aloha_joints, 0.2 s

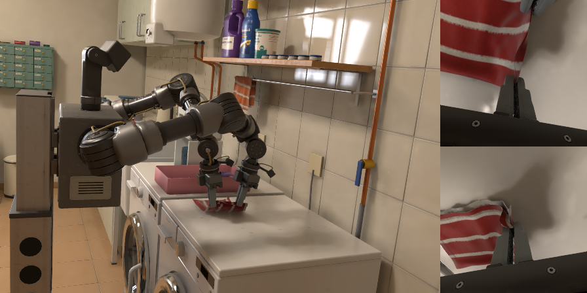R joints 111 -3 -126 67 -65 45 -21, 573 -58 899, -19 4 -98, 2 -100 -4, 4. L joints 118 -13 -113 96 -63 15 20, 469 -60 901, 17 4 -98, 2 -100 -4, 4. Torso joints 635. Base. Camera -46 -1429 1375, 35 92 -18, 94 -34 8
[2.058, -0.231, -1.979, 1.680, -1.102, 0.265, 0.342, 0.03, 1.940, -0.046, -2.196, 1.175, -1.143, 0.777, -0.373, 0.04, 0.635, 0.000, 0.000, 0.000]

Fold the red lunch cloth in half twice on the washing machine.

[2.090, -0.171, -1.946, 1.731, -1.102, 0.281, 0.334, 0.05, 1.978, -0.087, -2.203, 1.143, -1.177, 0.827, -0.374, 0.00, 0.635, 0.000, 0.000, 0.000]
